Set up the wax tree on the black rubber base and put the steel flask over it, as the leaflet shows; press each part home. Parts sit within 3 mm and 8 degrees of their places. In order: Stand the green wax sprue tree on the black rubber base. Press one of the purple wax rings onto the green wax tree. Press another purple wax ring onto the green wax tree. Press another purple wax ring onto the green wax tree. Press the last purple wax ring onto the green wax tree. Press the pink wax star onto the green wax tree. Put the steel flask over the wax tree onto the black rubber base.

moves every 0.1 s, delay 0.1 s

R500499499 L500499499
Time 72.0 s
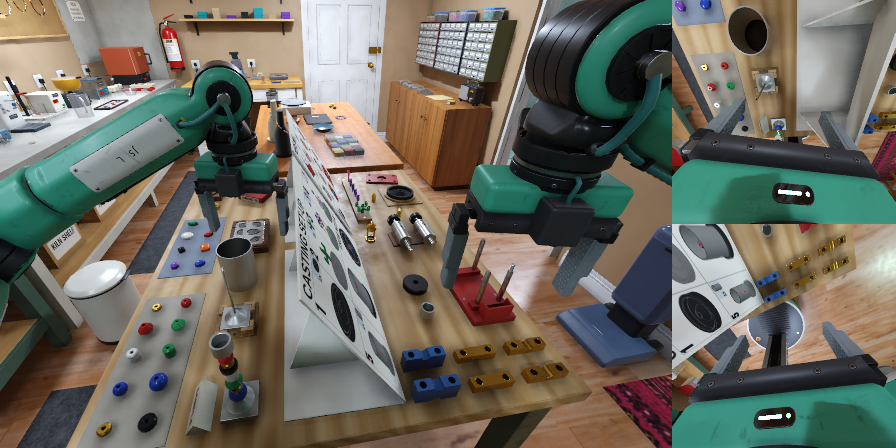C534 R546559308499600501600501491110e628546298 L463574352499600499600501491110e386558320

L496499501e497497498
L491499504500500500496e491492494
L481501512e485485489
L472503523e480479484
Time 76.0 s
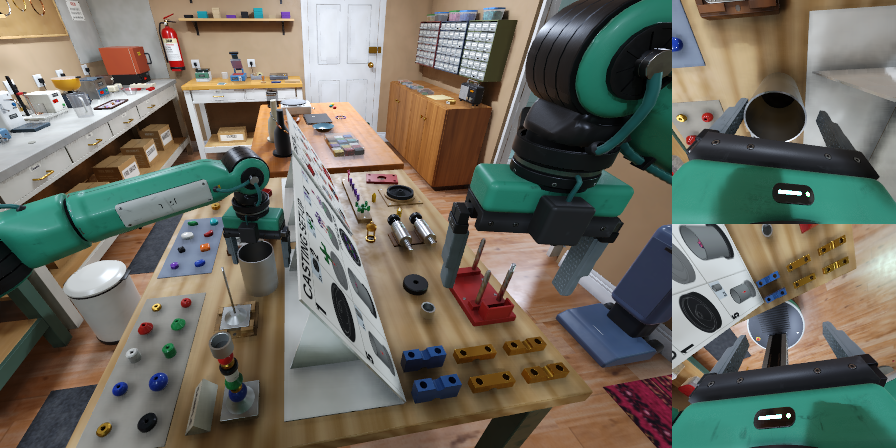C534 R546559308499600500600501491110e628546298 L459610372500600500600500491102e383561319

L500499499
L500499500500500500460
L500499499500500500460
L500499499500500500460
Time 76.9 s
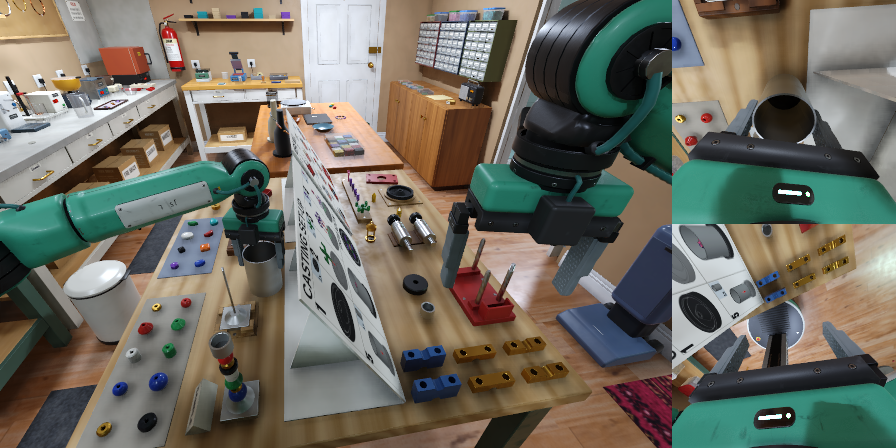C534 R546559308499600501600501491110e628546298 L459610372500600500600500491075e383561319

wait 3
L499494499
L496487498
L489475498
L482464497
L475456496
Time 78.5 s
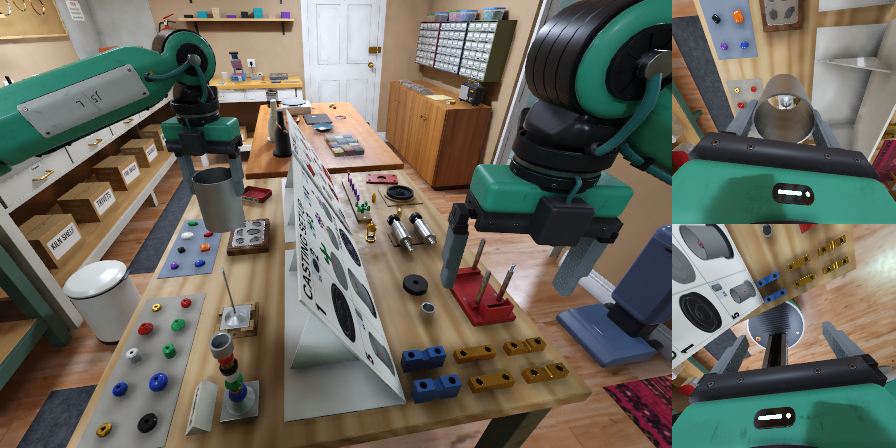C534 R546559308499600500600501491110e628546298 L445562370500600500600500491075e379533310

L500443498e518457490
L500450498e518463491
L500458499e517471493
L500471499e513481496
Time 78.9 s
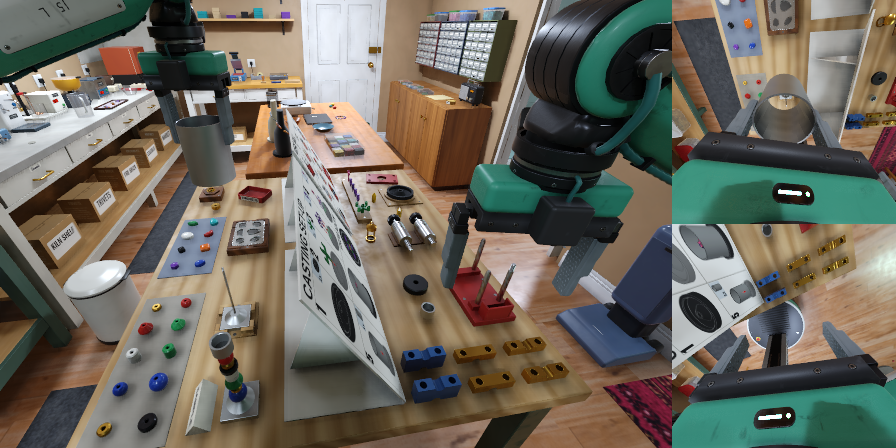C534 R546559308499600500600501491110e628546298 L445539370500600500600500491075e386515305

L501482499e510488498
Le505494499
L500496498
hold
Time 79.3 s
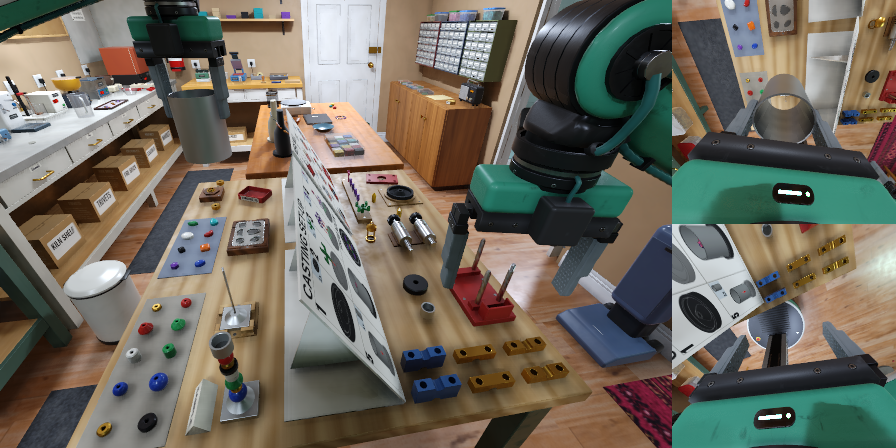C534 R546559308499600500600501491110e628546298 L445531371500600500600500491075e389509304

hold
hold
B500499501
B499495504
B499489508
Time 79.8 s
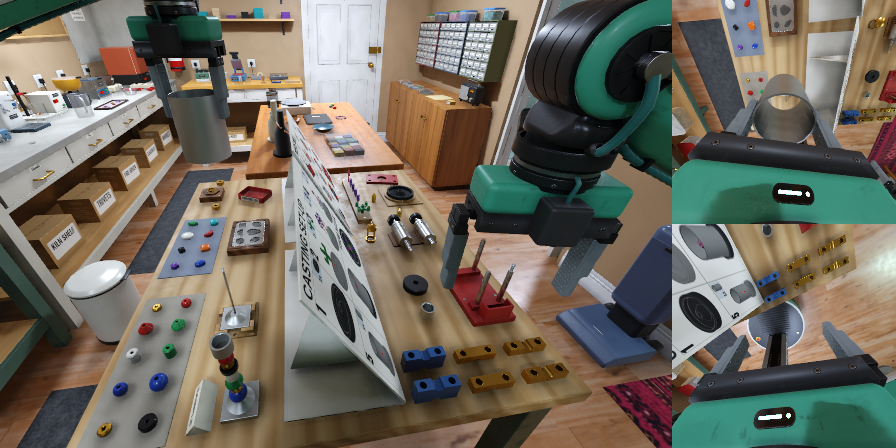C534 R546559308499600500600501491110e628546298 L445531370500600500600500491075e389509303

B498482512
B498476515
B497471519
B497465523
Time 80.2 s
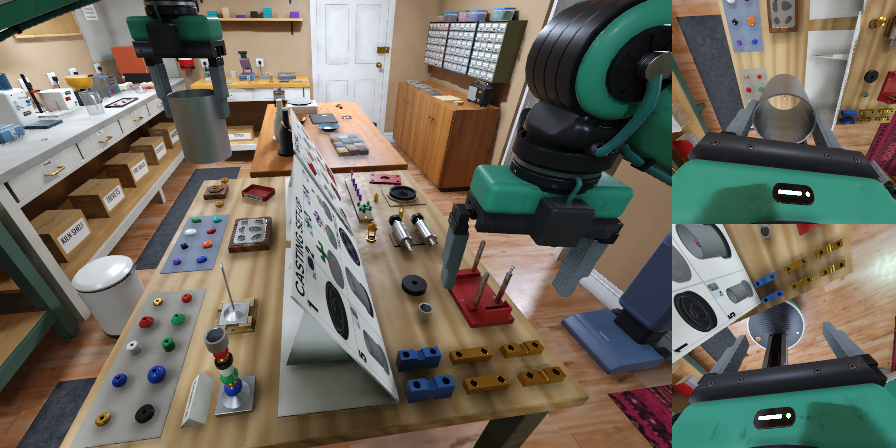C534 R546559308499600500600501491110e629546298 L445531370500600500600500491075e389508303

L501498499 B497460527
B496455531
B496450534
B496446537
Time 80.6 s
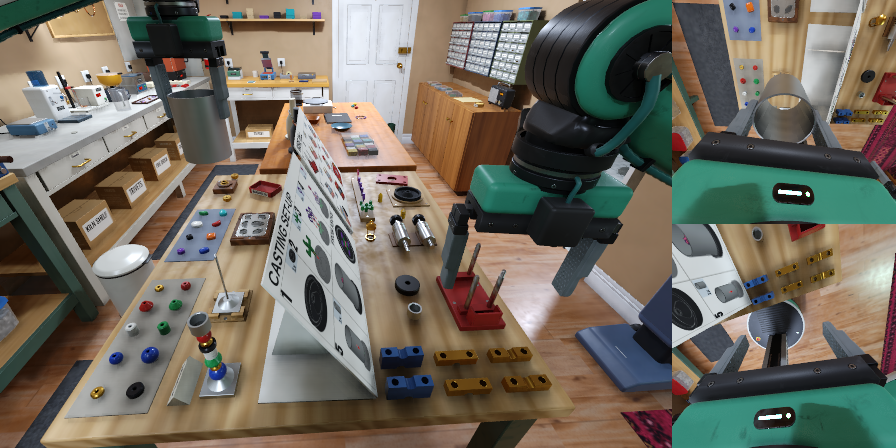C534 R546559308499600500600501491110e629546298 L445531371500600500600500491075e389509303

B496442539
B495438541
B495435544
B495432546
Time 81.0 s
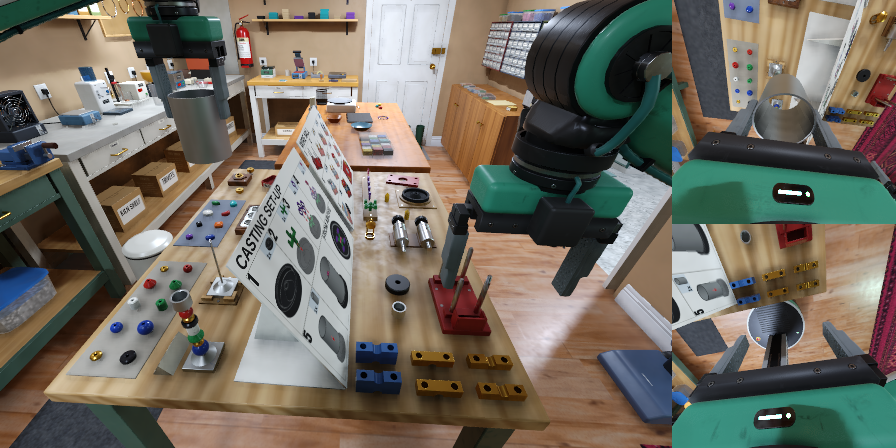C534 R546559308499600500600501491110e629546298 L445531371500600500600500491075e389509304

B495429548
B495427549
B495428549
B495426549
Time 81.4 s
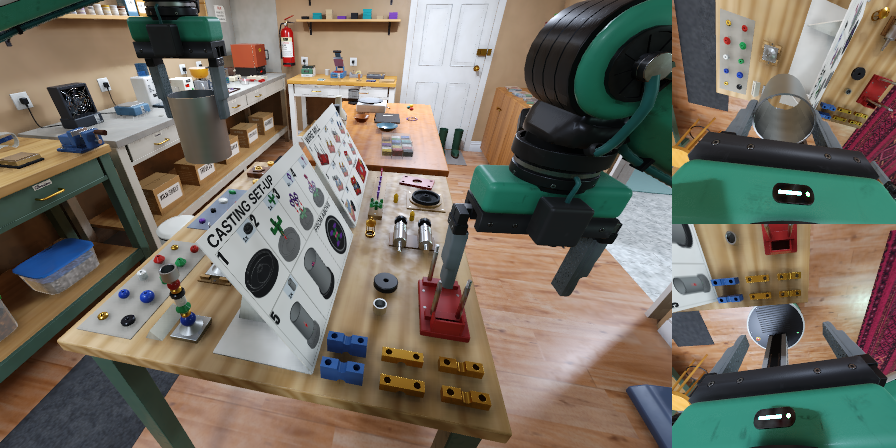C534 R546559308499600501600501491110e628546298 L445531371500600500600500491075e389509304

B495426550
B495426550
B495426550
B496428548
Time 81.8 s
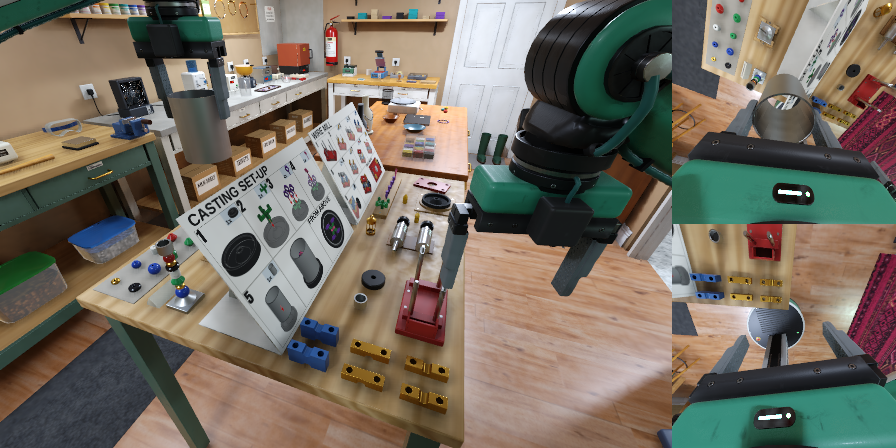C534 R546559308499600500600501491110e629546298 L445531371500600500600500491075e389509304

B496430547
B495433546
B495435544
B496438542
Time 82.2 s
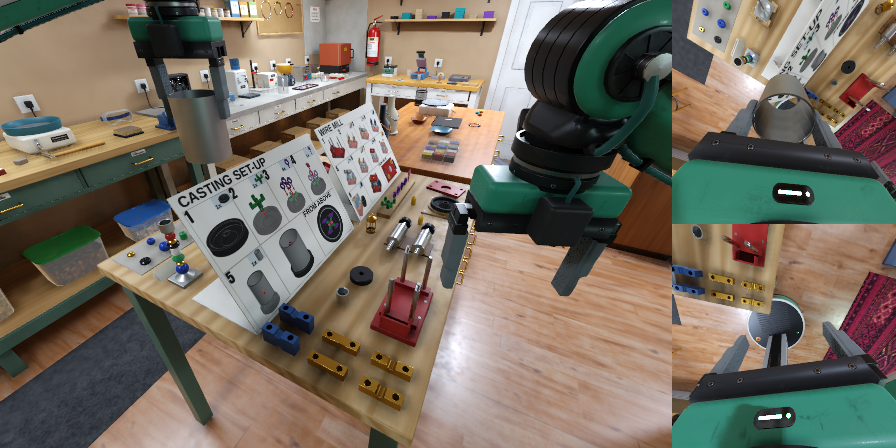C534 R546559308499600500600501491110e628546298 L445531371500600500600500491075e389509304

B496442539
B495444538
B496450534
B496455530
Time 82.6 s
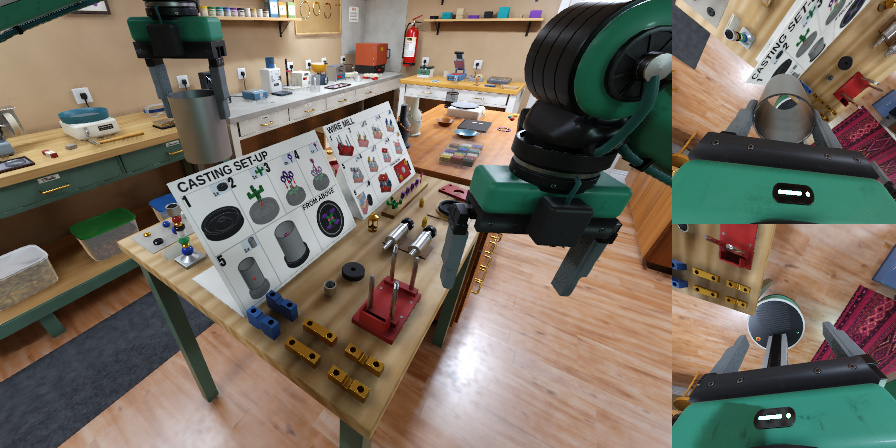C534 R546559308499600500600501491110e628546298 L445531371500600500600500491075e389509304

B497459527
B497464525
B497471520
B497476516
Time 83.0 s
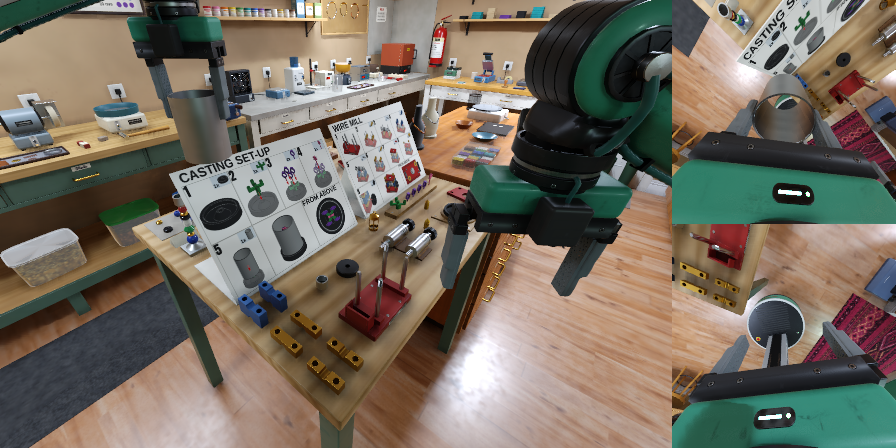C534 R546559308499600501600501491110e628546298 L445531371500600500600500491075e388509304

B498481513
B499487509
hold
B501497502
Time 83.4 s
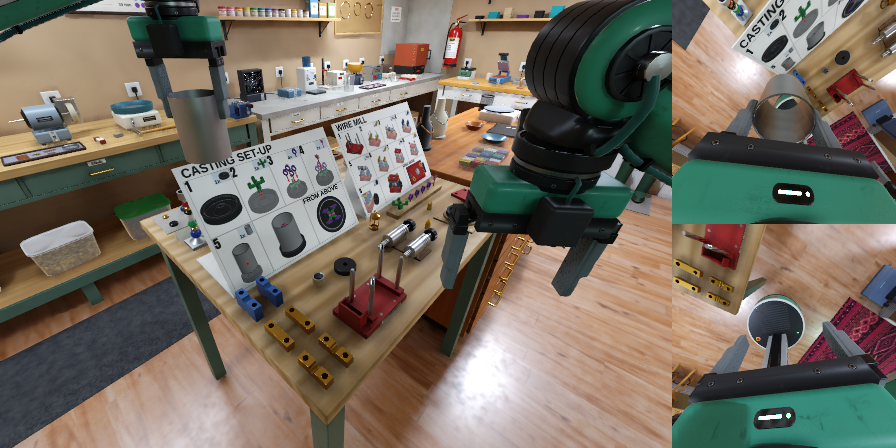C534 R546559308499600501600501491110e628546298 L445531371500600500600500491075e388509304

B502495503
B504490506
B506485509
B508479512
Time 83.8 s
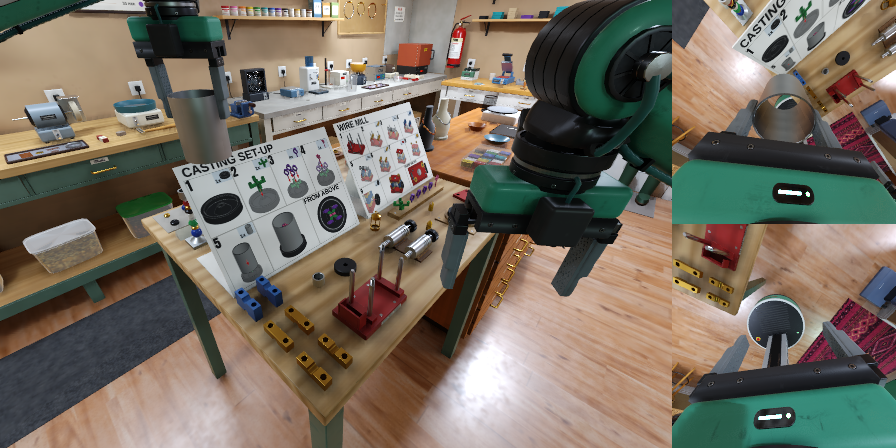C534 R546559308500600501600500491110e629546298 L445531371500600500600500491075e390509304

B510474515
B512470518
B514465521
B516460524
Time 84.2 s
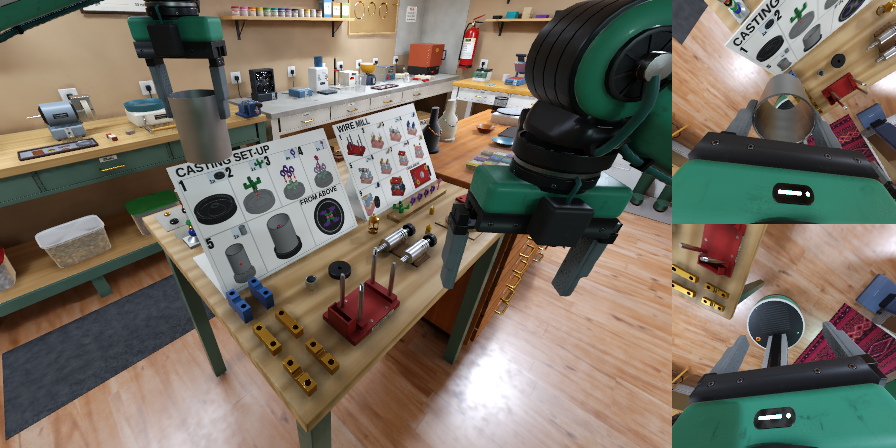C534 R546559308499600501600501491110e628546298 L445531371500600500600500491075e389509304

B518457527
B520453528
B521448531
B522445533
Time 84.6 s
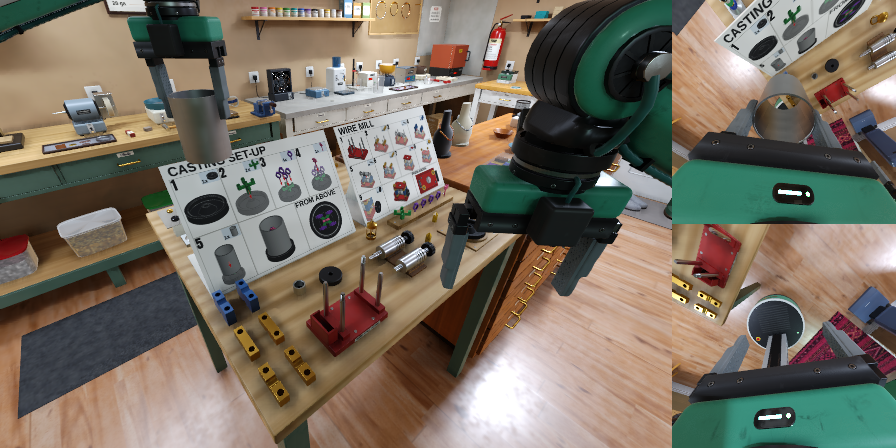C534 R546559308499600501600501491110e629546298 L445531371500600500600500491075e389509304

B524442535
B525441536
B526438538
B528435539
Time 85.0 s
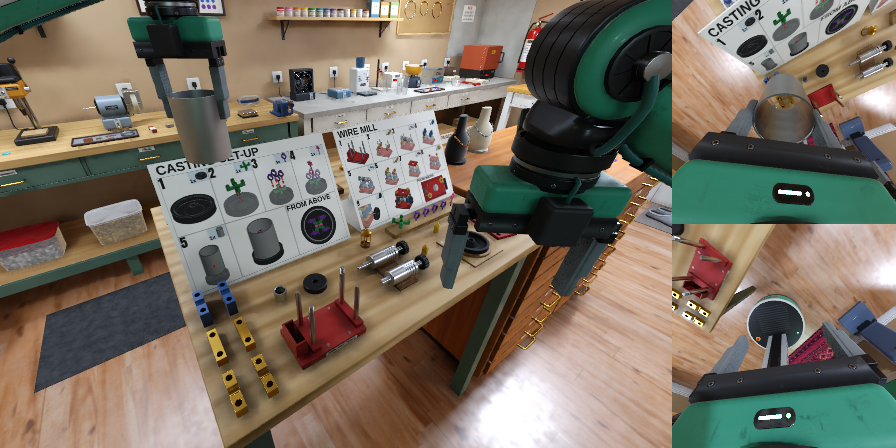C534 R546559308499600501600501491110e628546298 L445531371500600500600500491075e389509304

B528434539
B528433540
B529431542
B529431542
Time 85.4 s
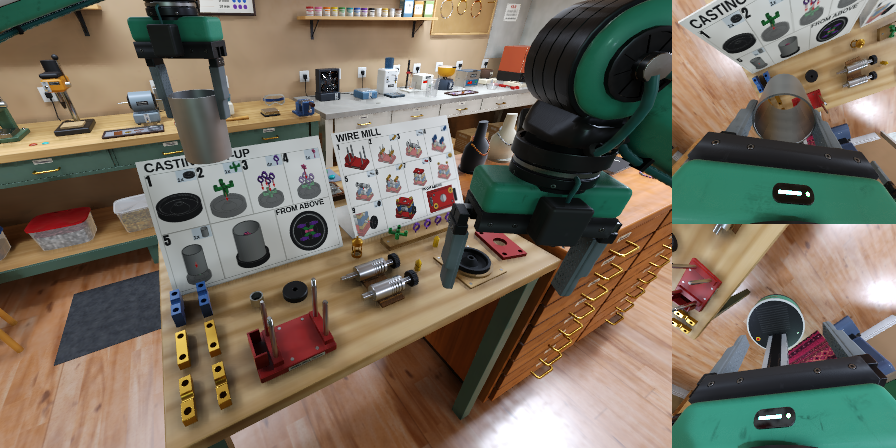C534 R546559308499600500600501491110e628546298 L445531371500600500600500491075e389509304

B530430542
B529432541
B529432541
B528434540
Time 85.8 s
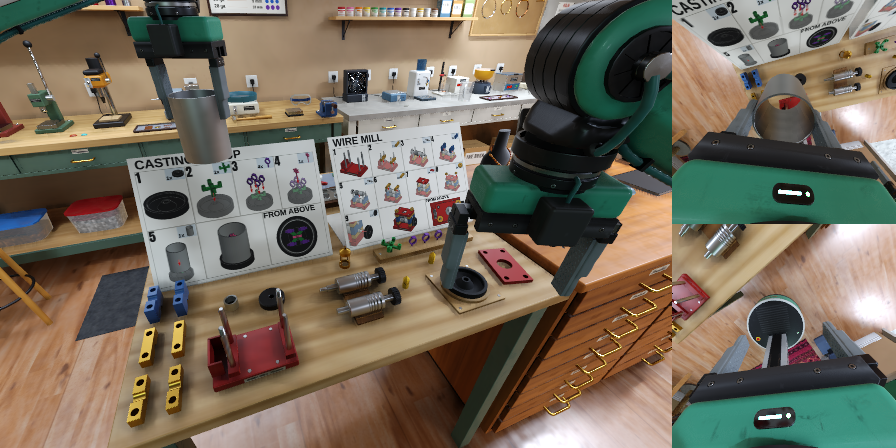C534 R546559308499600501600501491110e628546298 L445531371500600500600500491075e389509304

B528435539
B527436539
B526438538
B524441536
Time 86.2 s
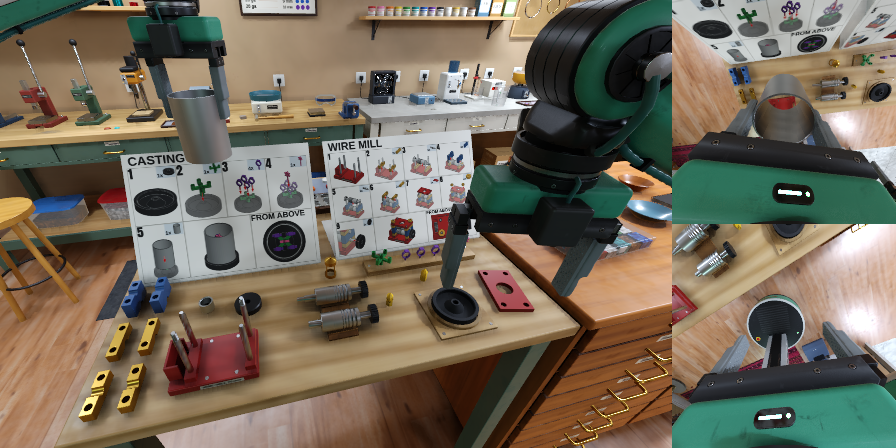C534 R546559308499600501600501491110e628546298 L445531371500600500600500491075e389509304

B523444534
B522447532
B521450530
B519453528
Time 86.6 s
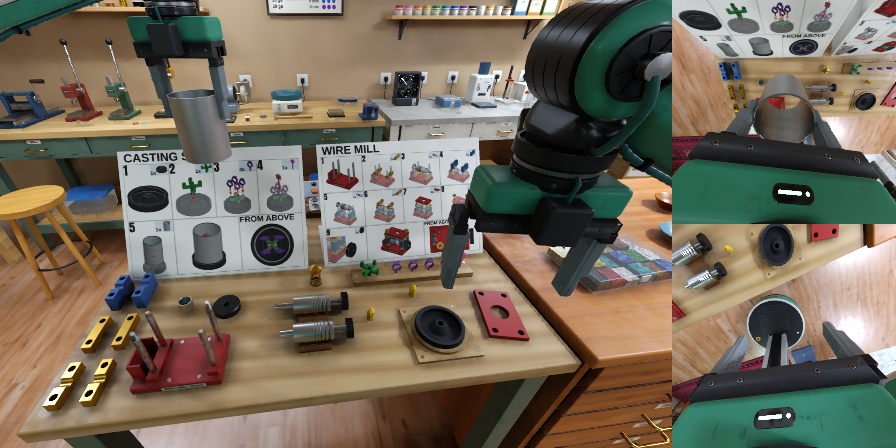C534 R546559308499600501600501491110e628546298 L445531371500600500600500491075e389509304

B517458525
B515462522
B513467520
B512472517
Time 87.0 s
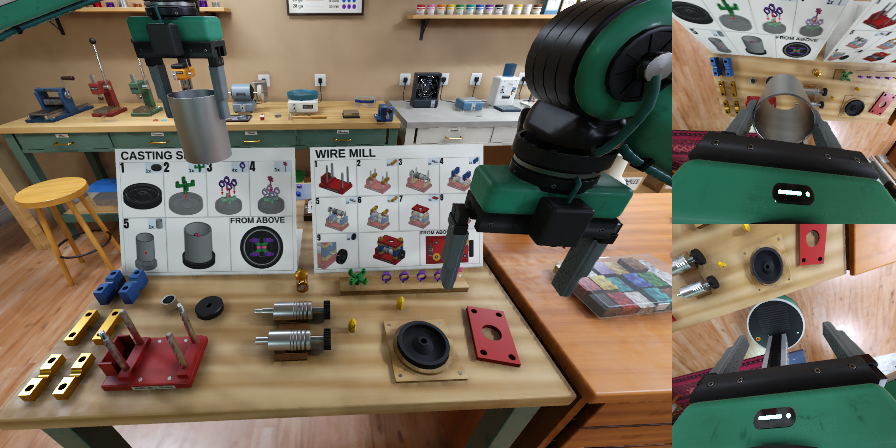C534 R546559308499600500600501491110e628546298 L445531370500600500600500491075e388509303

B510477514
B507482511
B505486508
B503491505
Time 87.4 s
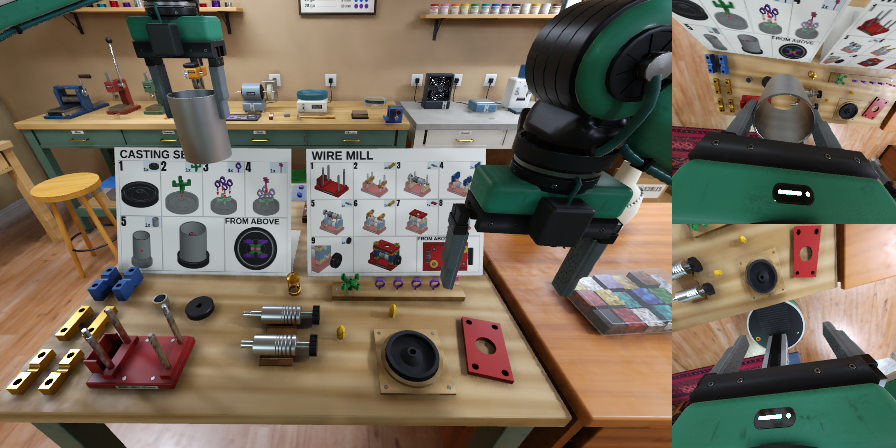C534 R546559308499600500600501491110e628546297 L445531370500600500600500491075e388509303

hold
hold
hold
hold
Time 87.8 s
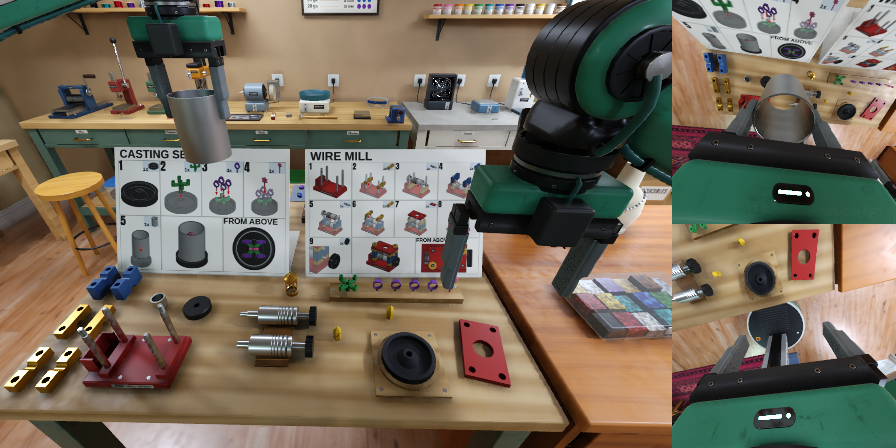C534 R546559308499600501600501491110e628546298 L445531370500600500600500491075e389509303

hold
hold
hold
hold
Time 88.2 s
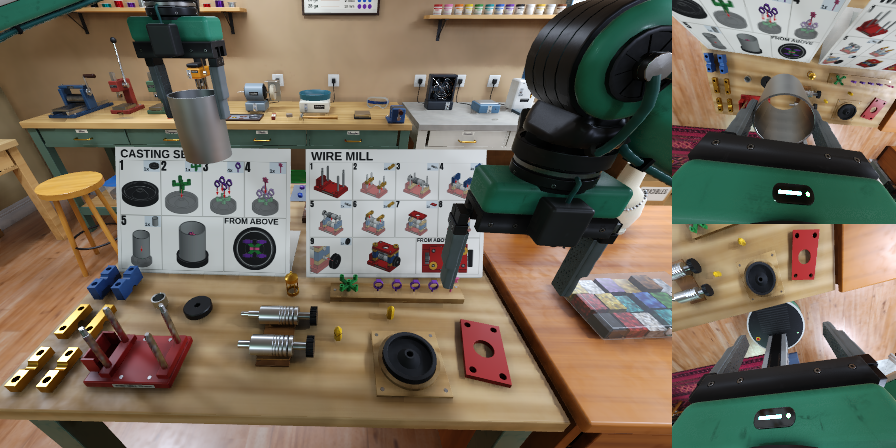C534 R546559308499600500600501491110e628546298 L445531371500600500600500491075e389509303

R496503504500503500495e500495499
R491508511500507500486e499488498
R484515522500510500500e495483500
R478521531500512500491e489478503
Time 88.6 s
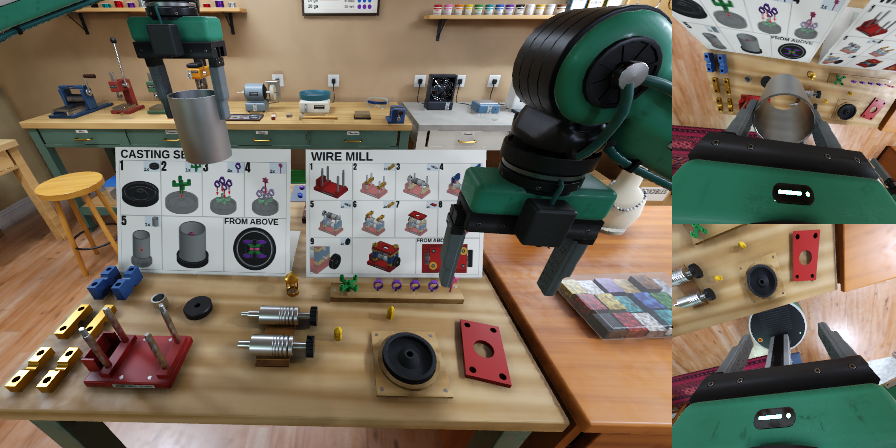C534 R544561311500600500599500486096e628543297 L445531371500600500600500491075e389509304

R474525538500513500500e483477507
R473527540501514500492e478488514
R473527539501514500500e474502520
R473528539501513501491e471510523
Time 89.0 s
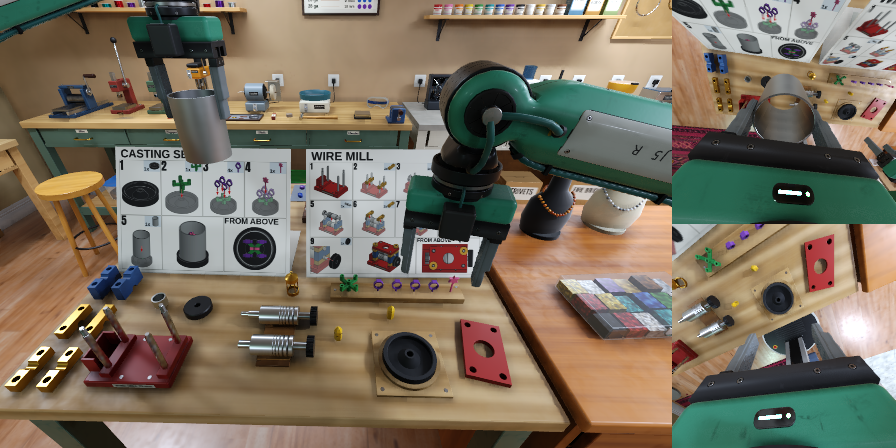C534 R534572326500600500595500468079e621535301 L445531371500600500600500491075e389509304

R473529540501513501500
R473530540501513500500
R473530538501513500500
R472531538501514501500
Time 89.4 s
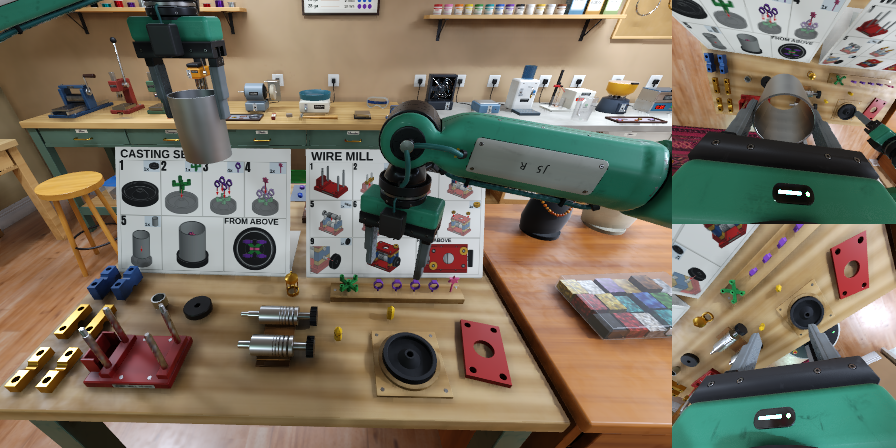C534 R523584344500600499587499450070e608539310 L445531371500600500600500491075e389509303

R474532537501514501500
R476532535501513500503
R479531530501511500500
R484527522501508501496
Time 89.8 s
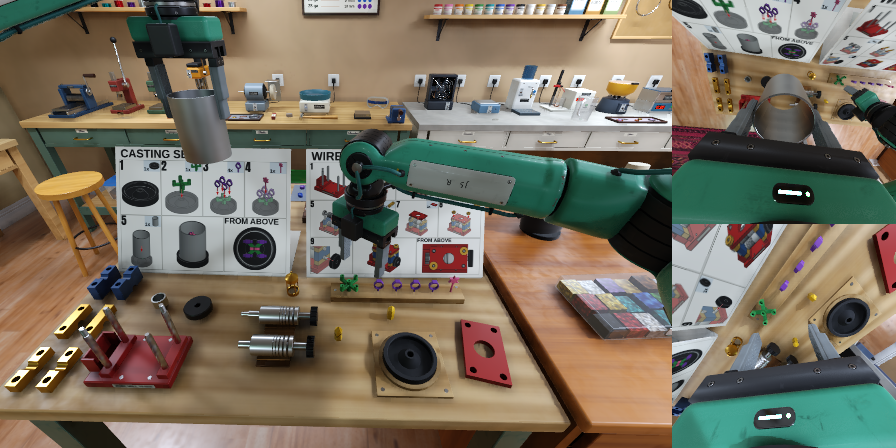C534 R512598360500600499575499433072e594546318 L445531370500600500600500491075e389509303

R491521512501505501500
R497513504
R499507500501500500500
hold
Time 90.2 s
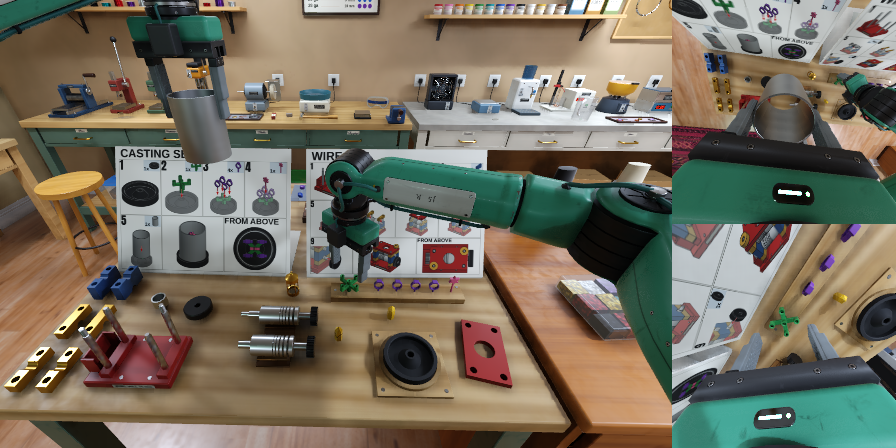C534 R507608367500600500569500428068e588551320 L445531370500600500600500491075e389508303

hold
hold
hold
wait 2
R502498498
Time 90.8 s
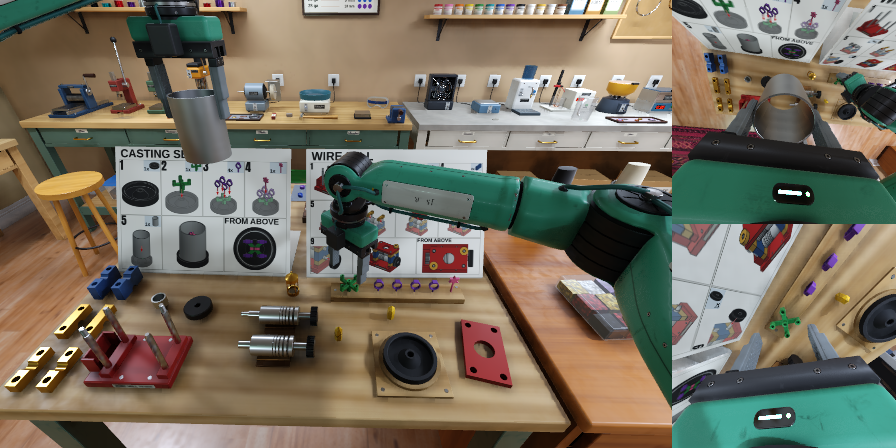C534 R507609367500600500569500428068e587552320 L445531370500600500600500491075e389509303

R502498497
hold
hold
hold
R502504499
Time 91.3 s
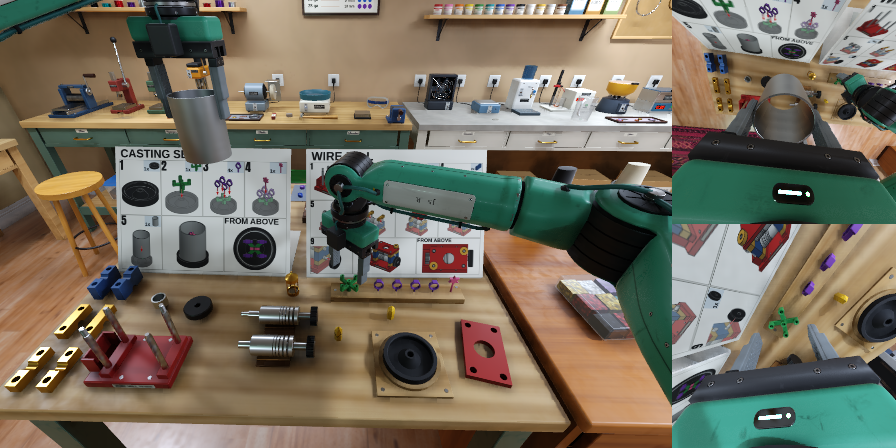C534 R507608367500600500569500428068e588552320 L445531370500600500600500491075e389509303

R503511499
R503518499
R502521499
R502516499
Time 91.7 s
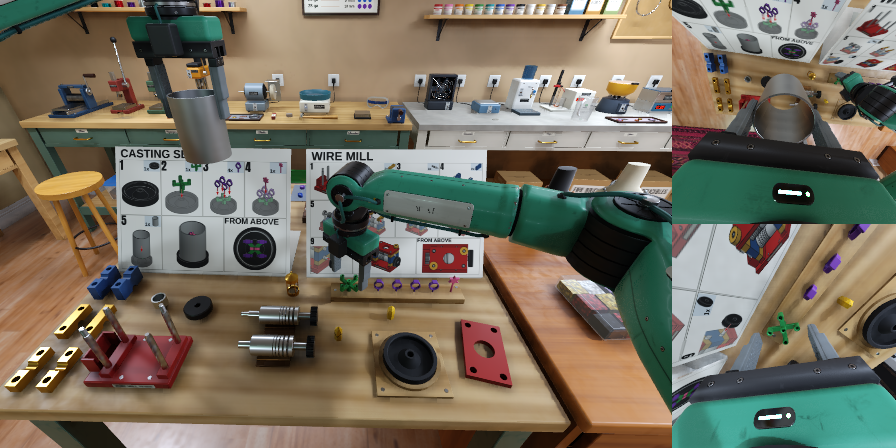C534 R508614367500600500569500428068e588554320 L445531370500600500600500491075e389509303

R501510499
hold
hold
hold
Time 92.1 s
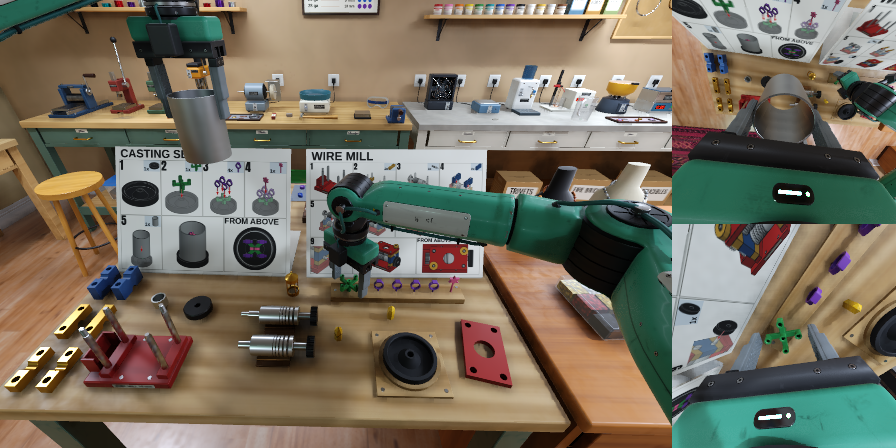C534 R508618367500600500569500428068e588557320 L445531370500600500600500491075e389509303

R501499499500500500460
R501499499500500500460
R501499499500500500460
R501500498500500500490
R501500498500500500490
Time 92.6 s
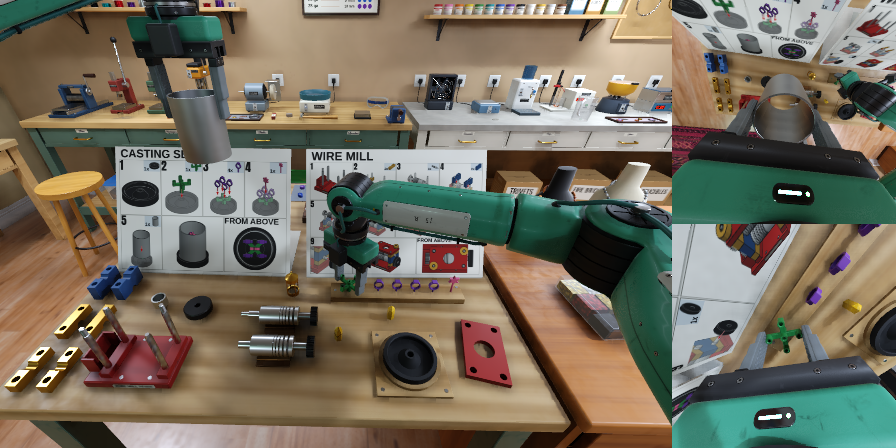C534 R508618367500600500569500428051e588557321 L445531370500600500600500491075e389509303

R501500499500500500490
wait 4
R501492499
R502483497
R507471489e509483496
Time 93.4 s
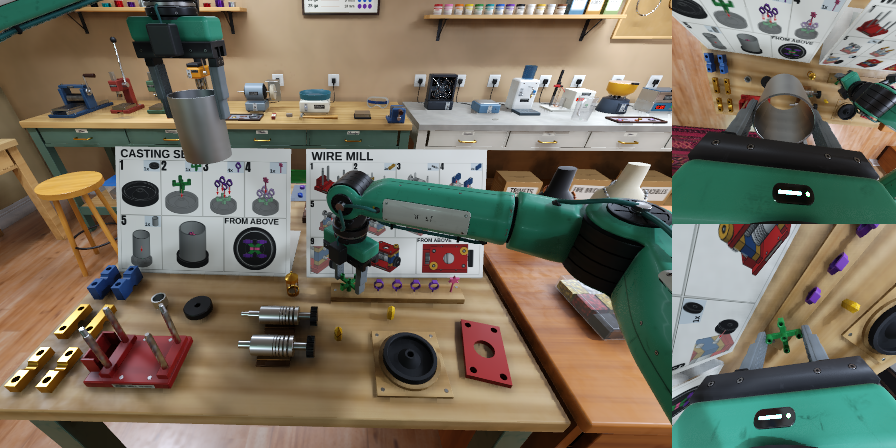C534 R508616367501600500569500428051e588556320 L445531370500600500600500491075e389509303

R514465479
R521468467
R527479458
R530488453
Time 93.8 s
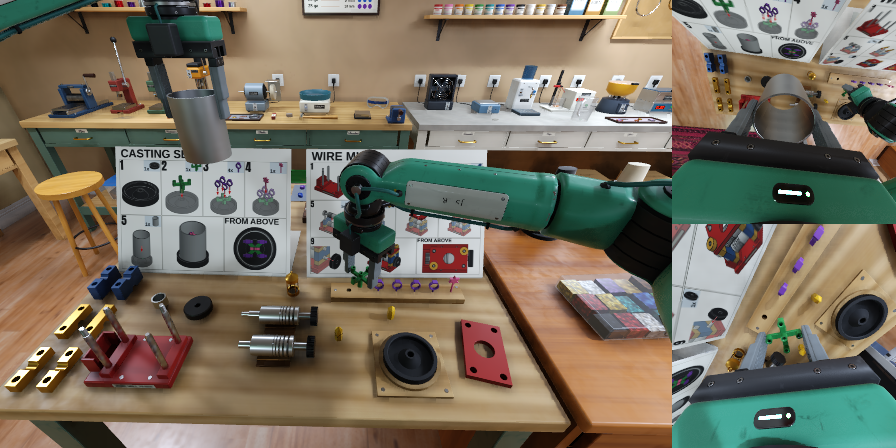C534 R514604357500600501569500428051e596549317 L445531370500600500600500491075e389508303

R531495452
R531502452
R530507454
R525513461e530506482
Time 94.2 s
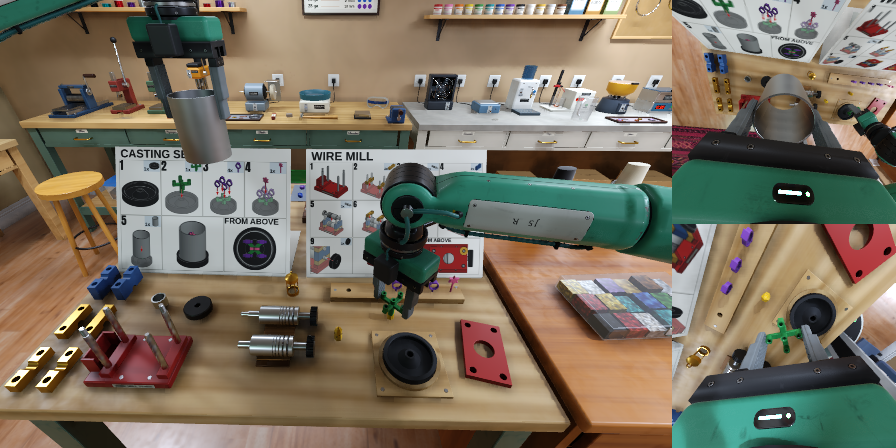C534 R527603337500600501569501428051e613547309 L445531370500600500600500491075e389509303

R519517470e520507487
R511516482
R504512492
R501506497
